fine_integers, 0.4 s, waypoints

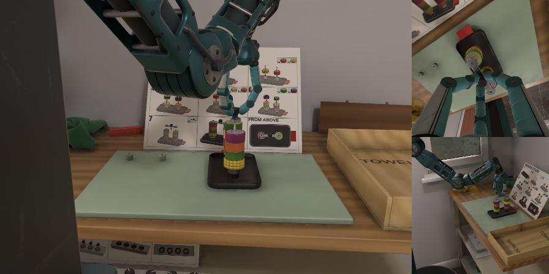R 572 -203 158, 0 0 -100, -86 -50 0, 13, tips 0 -11 151, 15 9 152, -14 8 152. Camera -232 -166 331, 96 3 -28, 3 -100 0
57250,-20265,15843,-27223,15657,2,1314,0,-1124,15144,1506,870,15243,-1383,799,15220

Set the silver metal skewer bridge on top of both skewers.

57208,-20228,15488,-27221,15659,-4,12,0,-70,14594,-894,-30,13943,1014,100,13823
